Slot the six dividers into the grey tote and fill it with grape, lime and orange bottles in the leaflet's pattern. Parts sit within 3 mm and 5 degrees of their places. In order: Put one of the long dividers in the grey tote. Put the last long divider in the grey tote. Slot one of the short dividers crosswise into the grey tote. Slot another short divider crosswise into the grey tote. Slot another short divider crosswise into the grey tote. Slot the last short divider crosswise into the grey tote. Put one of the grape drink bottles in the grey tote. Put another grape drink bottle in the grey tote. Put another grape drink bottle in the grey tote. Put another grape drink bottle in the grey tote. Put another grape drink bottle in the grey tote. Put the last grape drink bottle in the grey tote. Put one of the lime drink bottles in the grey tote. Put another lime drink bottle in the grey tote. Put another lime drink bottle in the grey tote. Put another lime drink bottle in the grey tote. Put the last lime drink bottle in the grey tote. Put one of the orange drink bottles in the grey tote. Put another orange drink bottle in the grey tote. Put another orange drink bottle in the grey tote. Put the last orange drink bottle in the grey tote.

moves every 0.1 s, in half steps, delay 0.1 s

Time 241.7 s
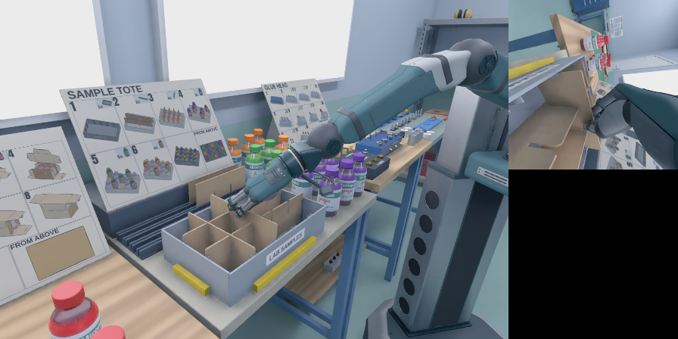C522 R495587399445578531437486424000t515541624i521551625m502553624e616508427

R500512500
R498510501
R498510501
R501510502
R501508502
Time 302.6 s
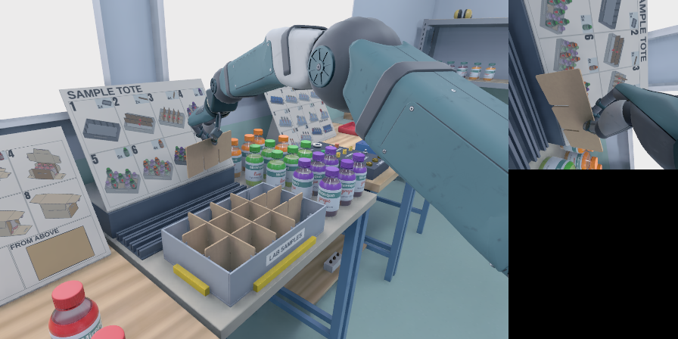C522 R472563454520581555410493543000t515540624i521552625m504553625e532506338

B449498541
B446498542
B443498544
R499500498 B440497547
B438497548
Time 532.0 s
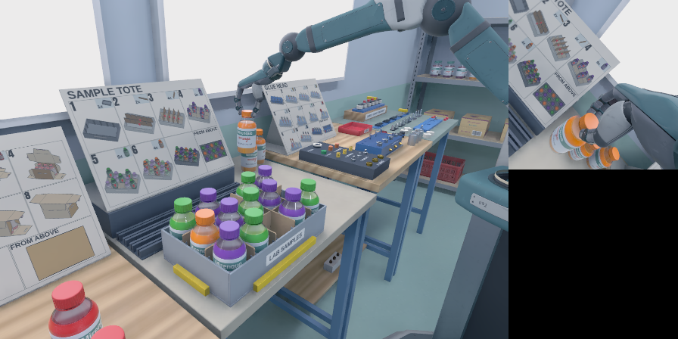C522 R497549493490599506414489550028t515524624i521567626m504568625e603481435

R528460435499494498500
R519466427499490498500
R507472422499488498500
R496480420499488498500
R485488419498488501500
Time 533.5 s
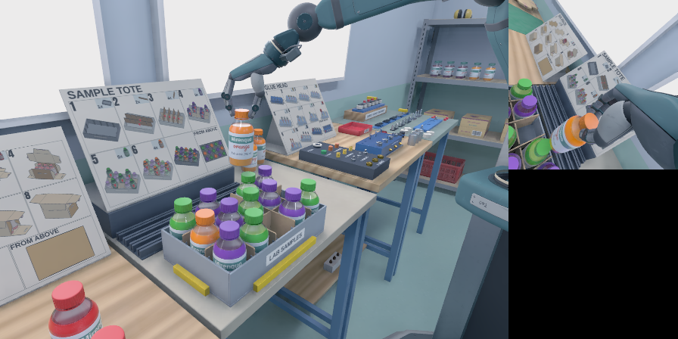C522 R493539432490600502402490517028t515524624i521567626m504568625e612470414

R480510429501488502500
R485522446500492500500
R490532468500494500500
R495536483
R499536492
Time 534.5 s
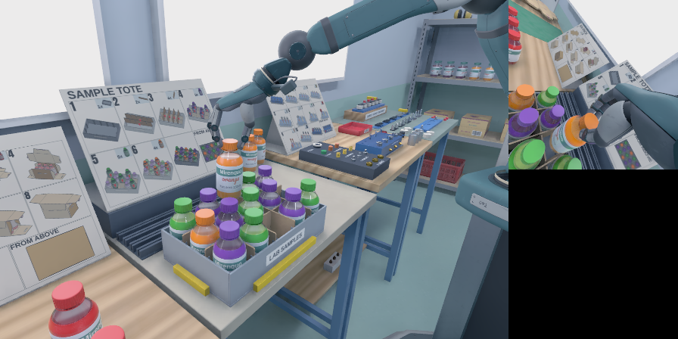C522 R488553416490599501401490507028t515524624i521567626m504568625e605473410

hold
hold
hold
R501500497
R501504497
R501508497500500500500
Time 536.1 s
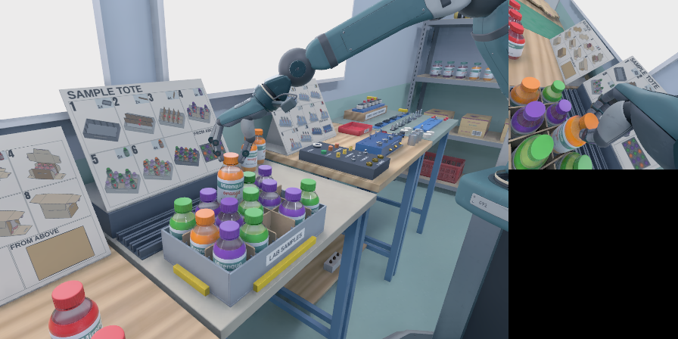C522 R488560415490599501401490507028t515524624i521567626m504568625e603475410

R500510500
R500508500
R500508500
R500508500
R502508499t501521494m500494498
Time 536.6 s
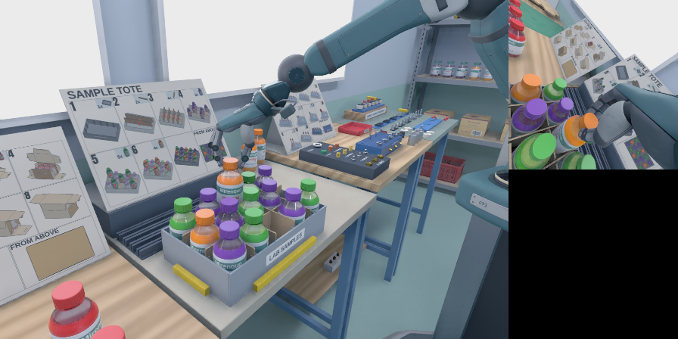C522 R488564415490599501401490507028t516524624i521567626m504567625e602476410

R502508499
R500510500
R500510500
R500510500
R503508501
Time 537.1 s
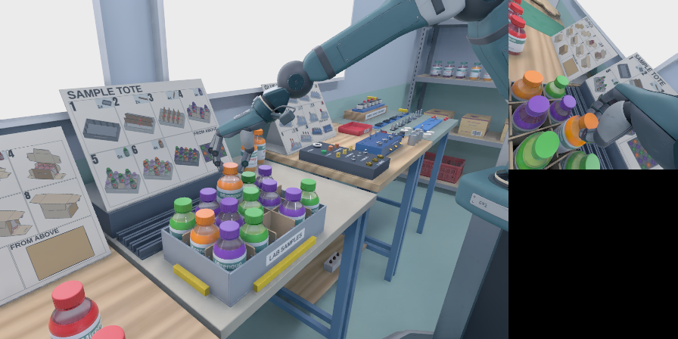C522 R488567415490599501401490507028t516524624i521567626m504568625e601477410

R501508502
R500508500
R500510500
R502510499
R500508500
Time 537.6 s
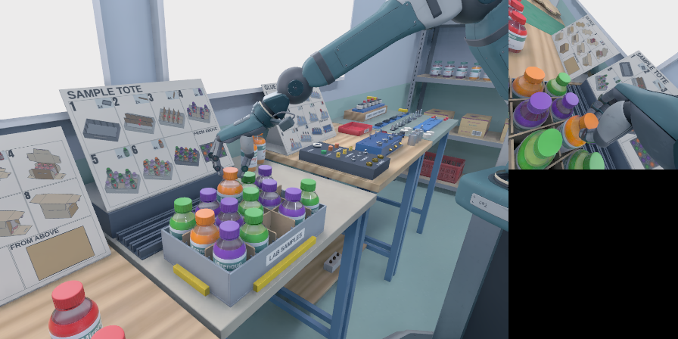C522 R488570415490599501401490507028t516524624i521567626m504568625e599478410

R500508500
R500508500
R500510500
R500508500
R502508499
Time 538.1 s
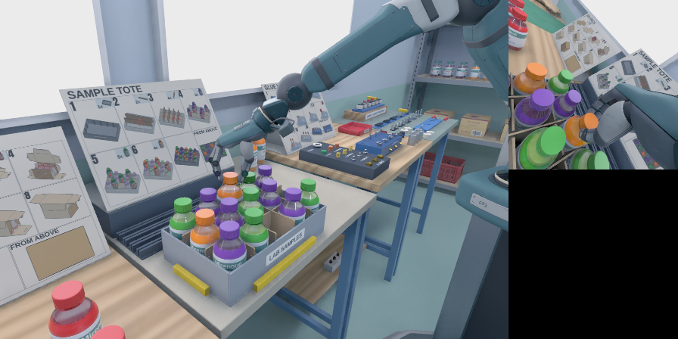C522 R488573415490599501401490507028t516524624i521567626m504568625e598479411

R502508499
R500508500
R500508500
R500506500
R500504500
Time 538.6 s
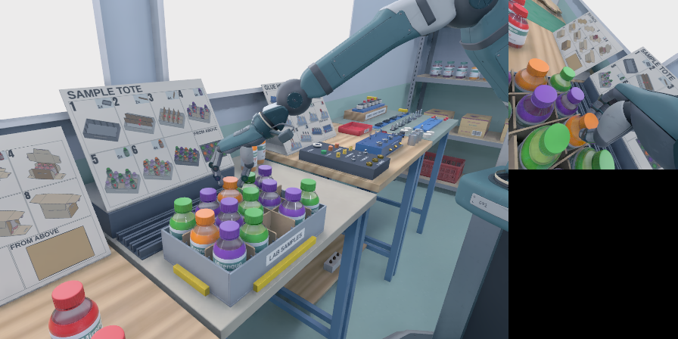C522 R488576415490599501401489507028t516524624i521567626m504568625e597480411

R500504500t500521494
R502504499
R502504499
R500504500
R501504502
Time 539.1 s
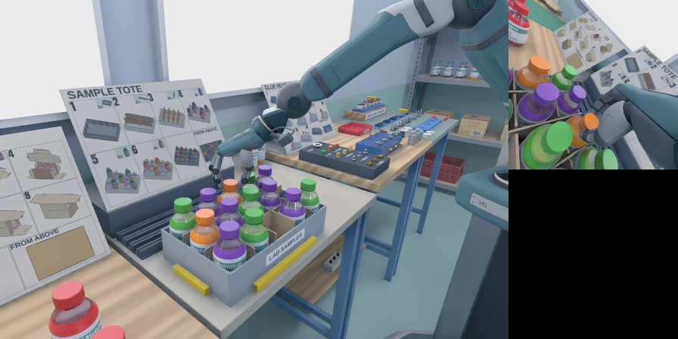C522 R488577415489599501401489507028t514524624i521567626m504568625e597480411

R501506502
R500498500
Rt503520494m501493497
hold
hold
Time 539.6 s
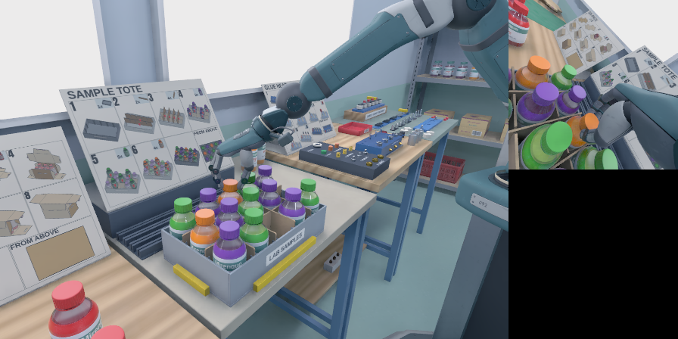C522 R488577415490599501401490507028t514525624i521567626m504568625e596480411

hold
hold
R502500499t502511498i500493498m500496499
Rt500500501i500499500m500499500
Rt500498500i500502500m500502500
Rt500497500i500504500m500504500
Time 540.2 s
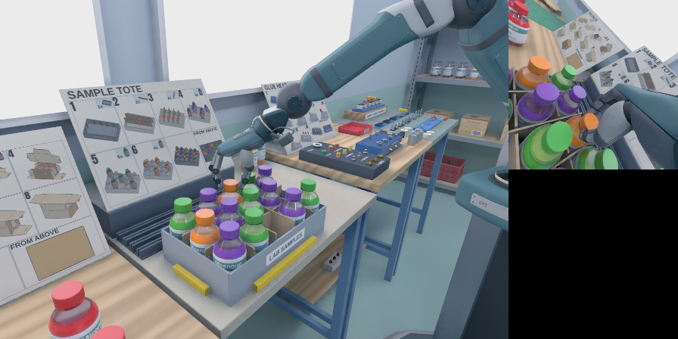C522 R488577415489599501401489507031t514522625i522568626m504568625e597480411

Rt500491500i500513500m500511500
Rt501491500i499513499m500511500
Rt501495500i499507500m500506500
Ri500501500
Ri500498500m500499500
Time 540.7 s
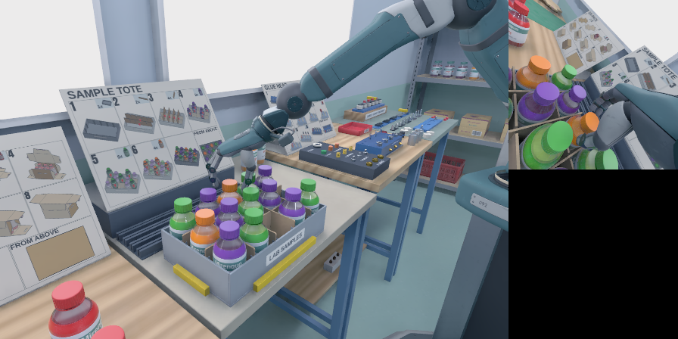C522 R488577415490599501401489507051t515514625i521580626m504580625e596480411

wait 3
R500496500
R500490500
R500480500
R500470500
R500460500
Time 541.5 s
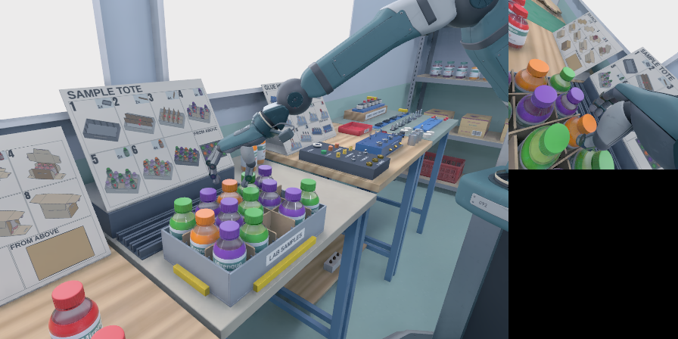C522 R488574415490599501401489507050t515514625i521579625m504579625e597479411

R499450504
R502450518500504500500
R506454538500508500500
R508472565500512500500
R508490586500514500500
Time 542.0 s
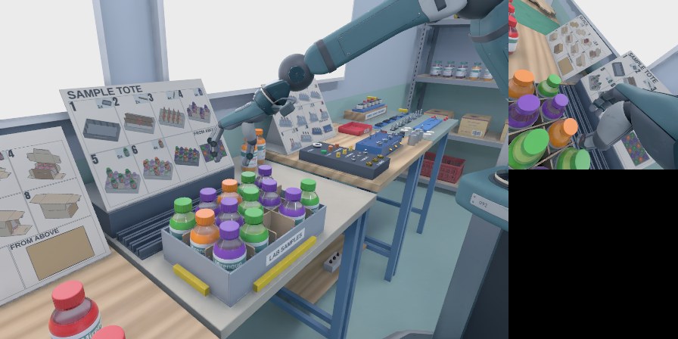C522 R489562421489599501401489511050t515514625i521579625m504579625e602476412

R509500594500516500500
R509500596500516500500
R512498597500516500500
R512500599500516500500
R512500599500516500500
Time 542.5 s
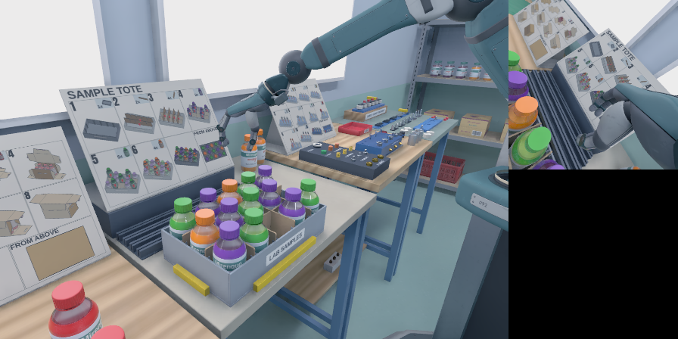C522 R491561446490599503404489526050t515514625i521579625m504579625e603476419

R512502597502516499500
R512500597502514499500
R512500597500514500500
R510500598500516500500
R510498598500516500500
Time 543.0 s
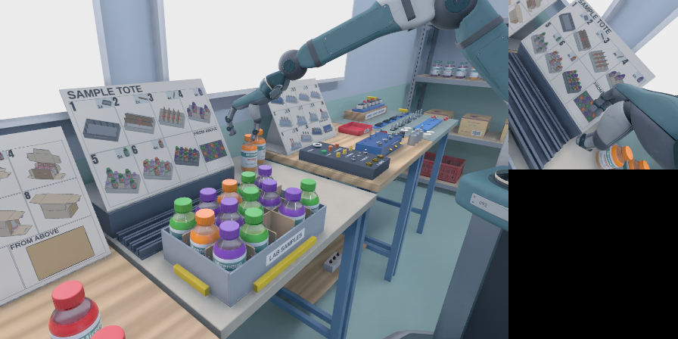C522 R493562472491599504409490540050t515514625i521579625m504579625e602479428

R512500597500514500500
R512500599503514501500
R512500597503514501500
R514500596500514500500
R514500596500514500500
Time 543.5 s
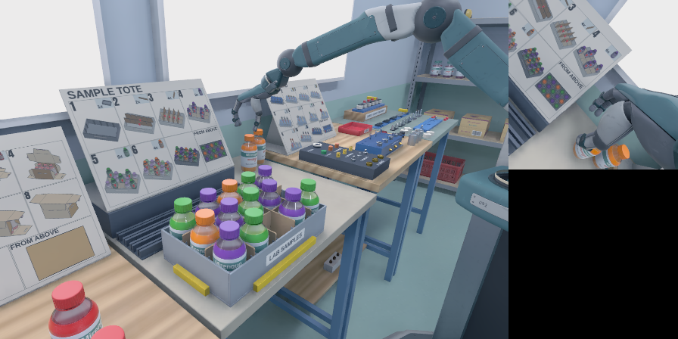C522 R495562498491599505415490552050t515514625i521579625m504579625e599486438

R511500595501512502500
R509506587503510501500
R508516577500510500500
R505526549500506500500
R504532518
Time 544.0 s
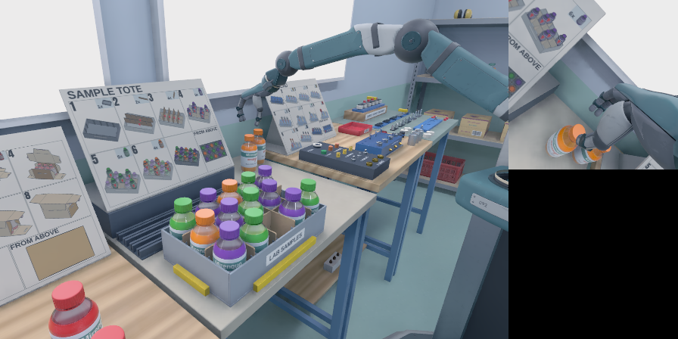C522 R497564520492600506421490561050t515514625i521579625m504579625e596497449

R503526503
R503516501
hold
R500502500
hold
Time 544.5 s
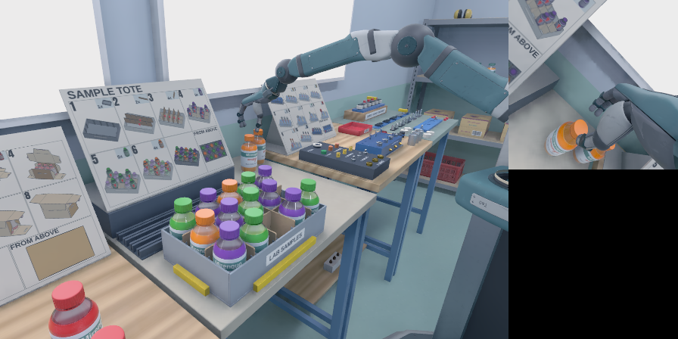C522 R498569521492599506421490560050t515514625i521579625m504579625e595500451

R500500500
hold
R500504500
R501506502
R501512502
R501516504
R501520504500502500500
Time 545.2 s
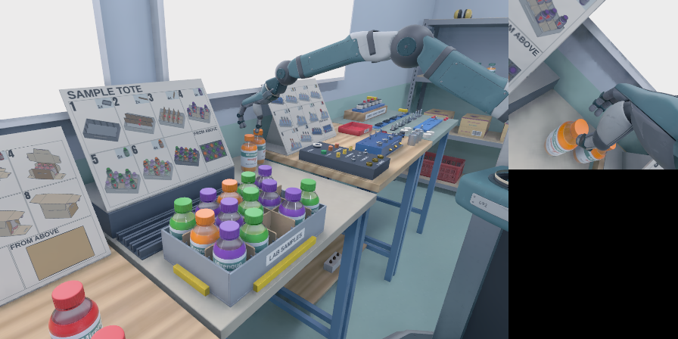C522 R498570522492599507421490560050t515514625i521579625m504579625e595501451

R501520502
R500518500
R500516500
R500516500500500500500
R500516500
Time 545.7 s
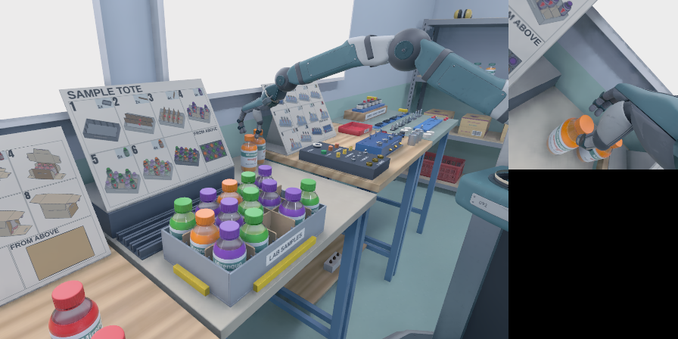C522 R498575522492599506421490561050t515514625i521579625m504579625e594502452

R500514500
R500508500
hold
R502500499
hold
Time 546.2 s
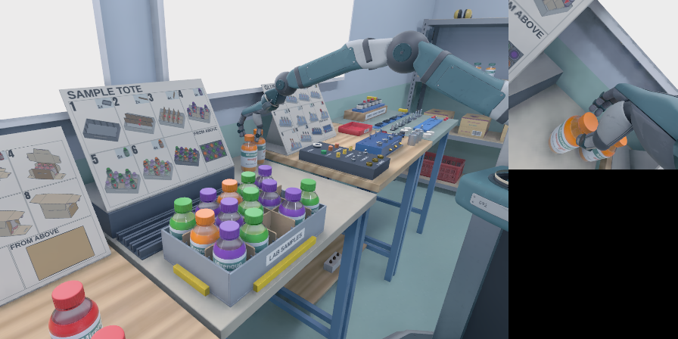C522 R498578522492599506421490561050t515514625i521579625m504579625e594504453

hold
Rt500505500i500495500m500495500
hold
Rt500505500i500495500m500495500
Rt500504500i500495500m500495500
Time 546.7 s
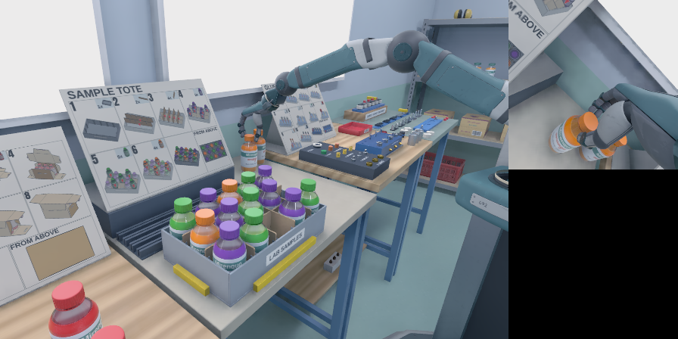C522 R498578522492599506421490561041t515519625i521574625m504574625e594503453

Rt500504500i500495500m500495500
Rt500504500i500495500m500495500
Rt500505500i500495500m500495500
Rt500505500i500499500m500495500
Rt500501500i500498500m500499500
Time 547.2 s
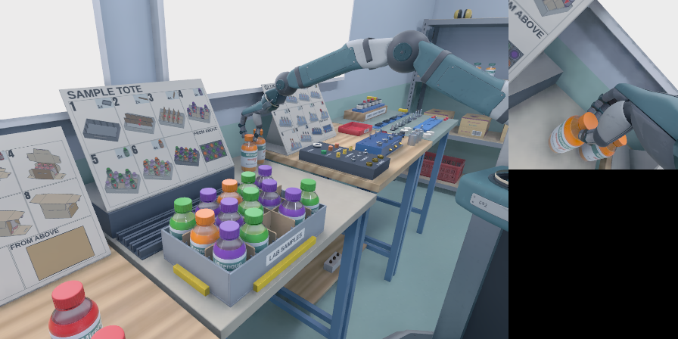C522 R498578522492599506421490561031t515523625i521570626m504568626e594503453

Rt500509498i500493498m500498499
Rt501516496i500488497m500496498
hold
Rt501516496i499488497m500494498
Rt501516496
R500498500t502517496i499487497
R500494500
R500486500t502518495m501494498
R500476500t502519495i499486496
R502462499t502522494i499485496m501493498
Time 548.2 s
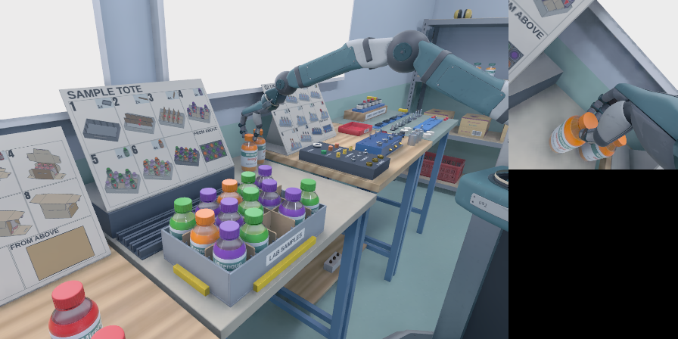C522 R498578522492599506421490561028t515524625i521568626m504567625e594503452

R501448497
R501440491
R502440480500498500500
R504448461500496500500
R507456441500494500500
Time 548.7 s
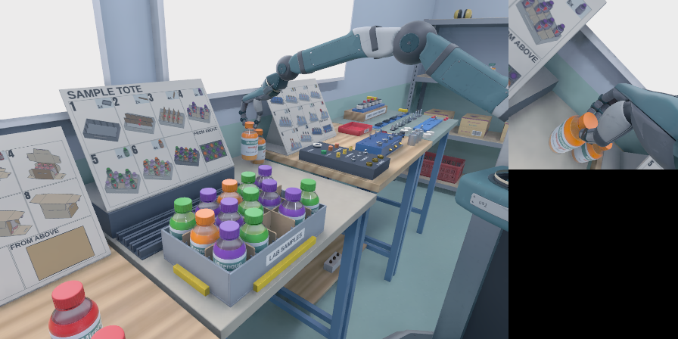C522 R498565520492599506421489561028t515524625i521568626m504567625e596497450

R507460431500492500500
R508462426500492500500
R510462426499490498500
R509462424499490498500
R507462424500492500500
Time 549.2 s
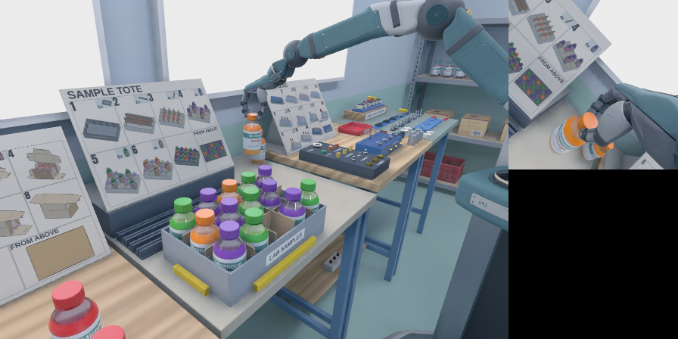C522 R501553501491599506416489554028t515524625i521568626m504567625e604481437

R507464424500492500500
R509464424499490498500
R509464424499490498500
R509466422499490498500
R509470422500490500500
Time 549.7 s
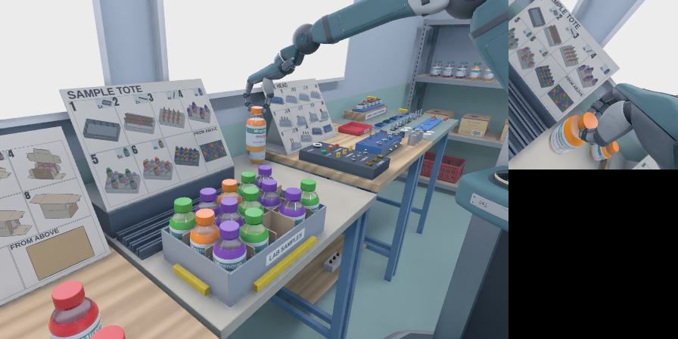C522 R504545482491599505412489547028t515524625i521568626m504566625e611473429

R506474420500488500500
R506478418499488498500
R508484418497488499500
R507488416498488501500
R507492416500486500500
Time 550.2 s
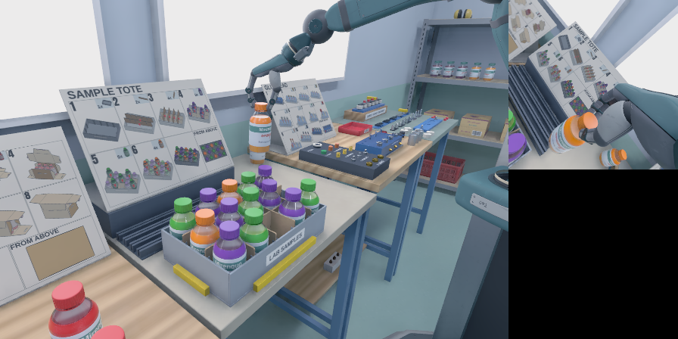C522 R506539461490599504408490537028t515524625i521568626m504566625e619467420

R507494416500486500500
R507498416499486498500
R507498416499486498500
R507500416500486500500
R507500416500484500500
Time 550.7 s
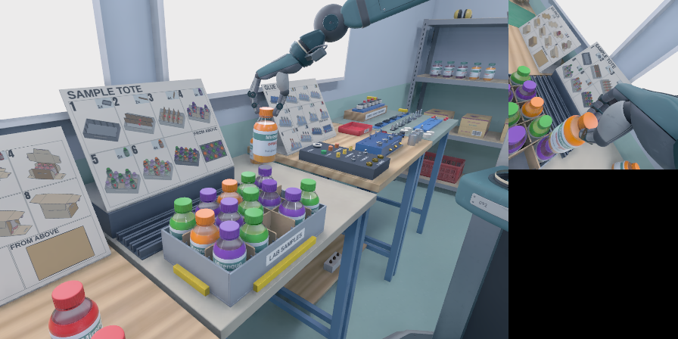C522 R509538439490599503403490524028t515524625i521568626m504566625e625464414

R506498414500484500500
R506498414498484501500
R506498414498484501500
R505498417499484498500
R505500417499484498500
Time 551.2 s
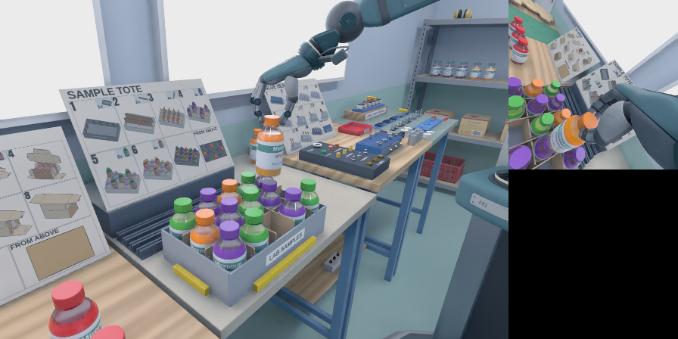C522 R511538417489599501401489510028t515524625i521568626m504566625e629462409

R507502416500484500500
R507506422498486501500
R506514433498488501500
R504528453500490500500
R502536474
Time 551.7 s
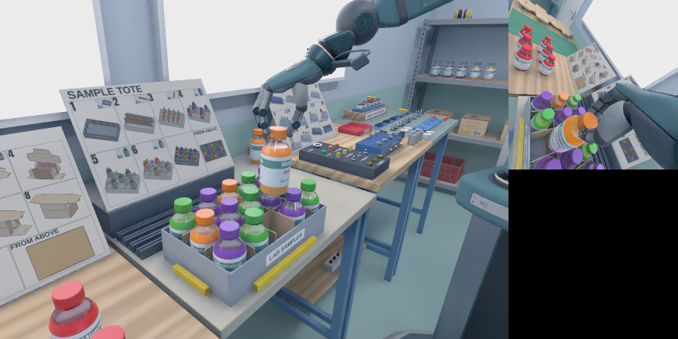C522 R513540397489599500401489496028t515524625i521568626m504566625e630462406

R500538487
R501536496
R501532497500500500500
R502528499
R500522500
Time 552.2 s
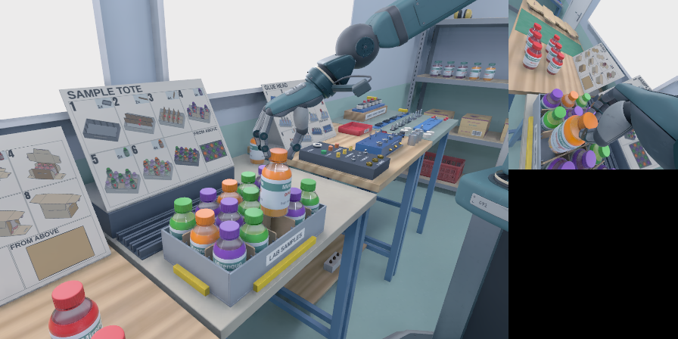C522 R513550393490599499401490493028t515524625i521568626m504566625e626463405

R500514500
hold
hold
hold
R501500502
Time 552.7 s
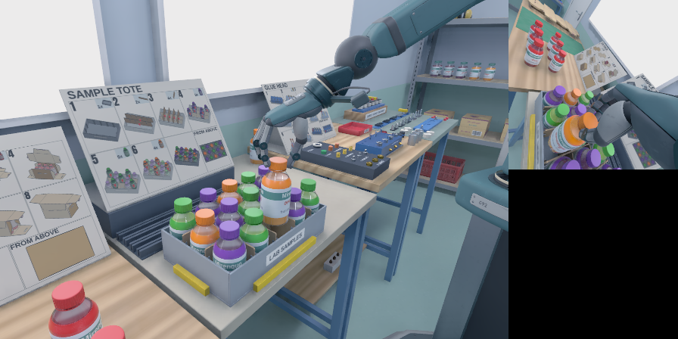C522 R513554393490599499401490493028t515524625i521568626m504566625e625463405

R501504504
R501508504
R501510502
R500510500
R500510500
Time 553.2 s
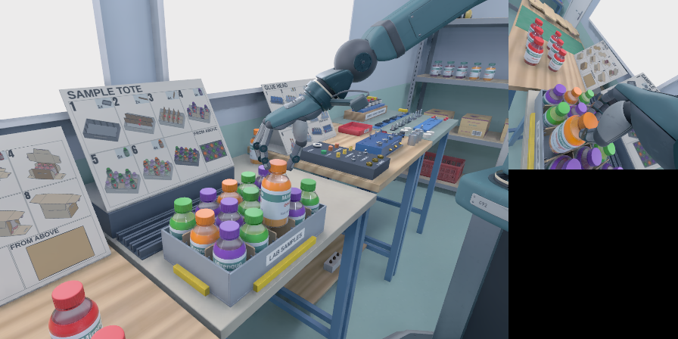C522 R513556394490599500401490493028t515524625i521568626m504566625e624464405

R502510499
R502508499
R500508500
R500508500
R500510500
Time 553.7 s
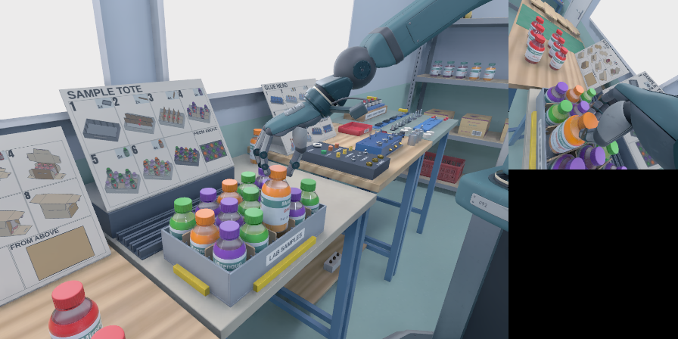C522 R513559394490599500401490493028t515524625i521568626m504566625e623464405

R500510500
R500510500
R501508502
R501508502
R500508500
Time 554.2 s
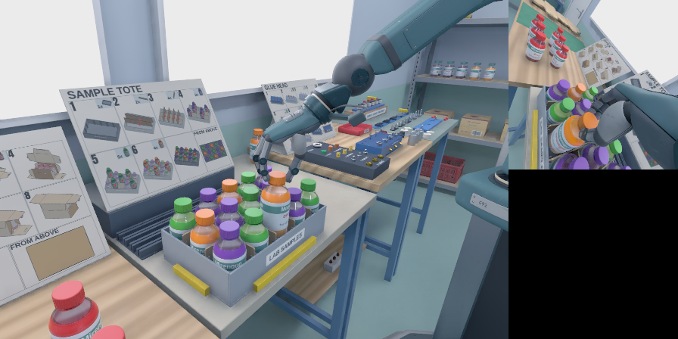C522 R513563394490599500401490493028t515524625i521568626m504566625e621465404

R500510500
R502510499
R502510499
R500508500
R500508500
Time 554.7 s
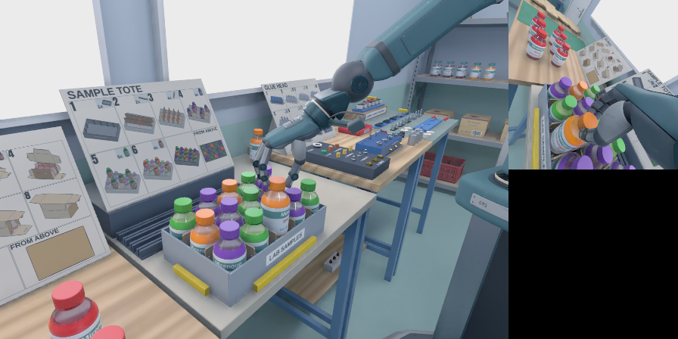C522 R513565394490599500401490493028t515524625i521568626m504566625e619466404

R500508500
R500510500
R500510500
R500508500
R500508500
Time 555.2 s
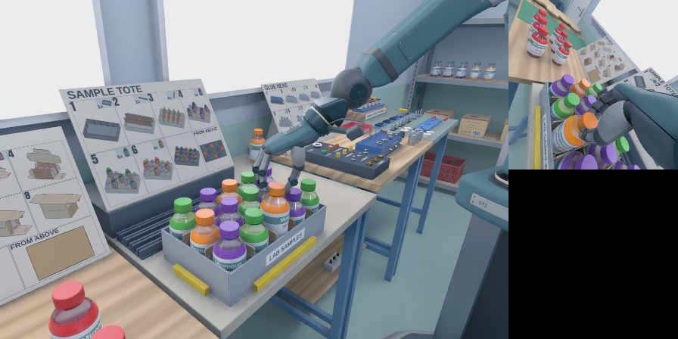C522 R513569394490599500401490493028t515524625i521568626m504566625e618466404

R502510499
R502510499
R500508500
R500508500
R501508502
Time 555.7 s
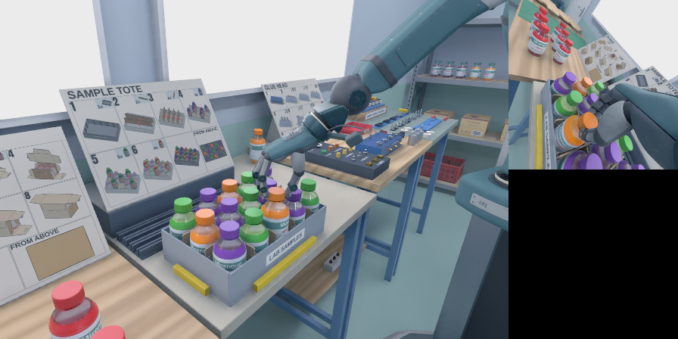C522 R513572394490599500401490493028t515524625i521568626m504566625e616467404

R503508501
R502510499
R500510500
R500510500
R500508500
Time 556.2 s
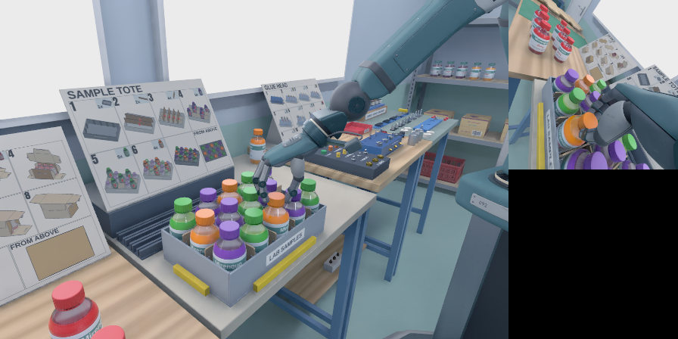C522 R513575394490599500401490493028t515524625i521568626m504566625e614468404

R500506500
R500504500
R500502500
R501502502
R500502500
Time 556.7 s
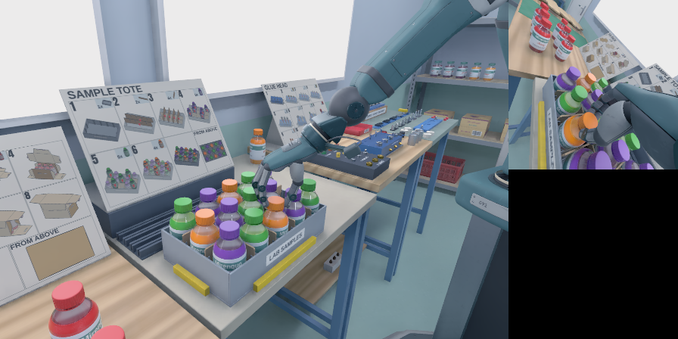C522 R513577394490599500401490493028t515524625i521568626m504566625e613469404

R500504500
R502504499
R500498500
R500498500
hold
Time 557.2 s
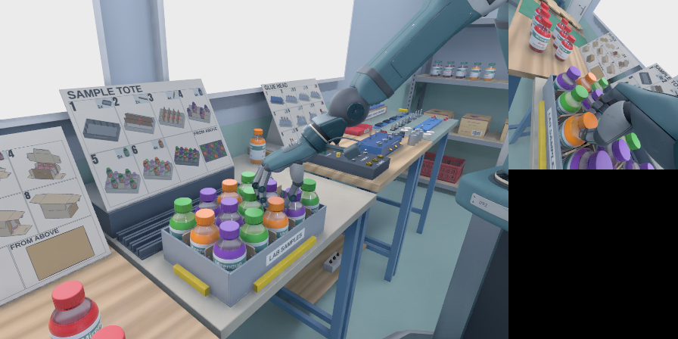C522 R513577394490599500401490493028t515524625i521568626m504566625e613469404

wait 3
Rt501521494
R500500500t501510498i500493498m500497499
Rt500499500i500501500m500501500
Rt500498500i500502500m500502500
Rt500496500i500504500m500504500
Rt500489500i500511500m500512500
Rt500491500i500511500m500512500
Rt500495500i500506500m500507500
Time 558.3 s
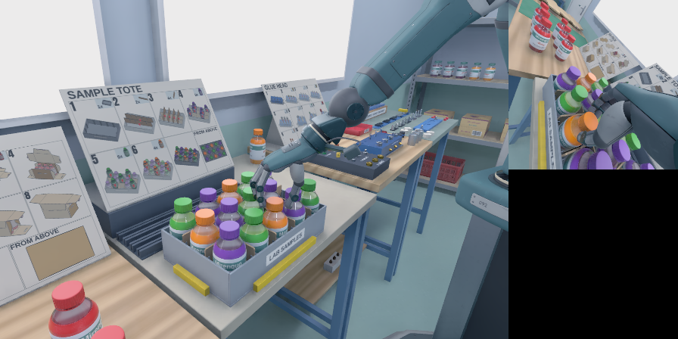C522 R513577394490599500401490493045t515516625i521577626m504576626e613469404

Ri500501500
Rt500501500i500499500
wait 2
R500496500
R502490499
R502480499
R500472500
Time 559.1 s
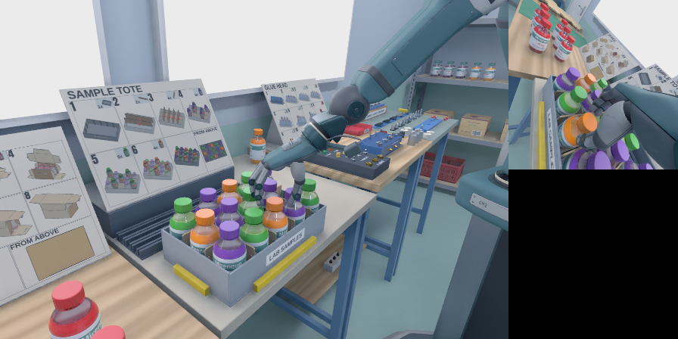C522 R514576394490599500401490493050t515514625i521580626m504580626e613469404

R499460503
R499454504
R500450519500504500500
R498456540500508500500
R498472566500514500500
